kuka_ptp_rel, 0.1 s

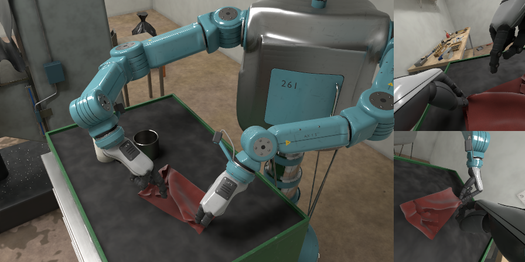R joints 74 58 -61 72 105 -81 -62, 516 -367 69, -3 -7 -100, 31 95 -8, 0, tips 33 78 94, 29 110 121, 6 40 64. L joints 82 -13 -90 54 53 -51 71, 544 -208 32, -7 -33 -94, -97 24 -1, 0, tips 17 -39 126, 19 -52 126, 7 -45 63. Torso joints 360. Camera 1059 -100 687, -78 -18 -61, -23 97 0

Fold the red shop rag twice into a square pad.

L: PTP_REL {A1 -0.28, A2 -0.08, A3 -0.12, A4 -0.26, A5 -0.17, A6 0.27, A7 -0.03}
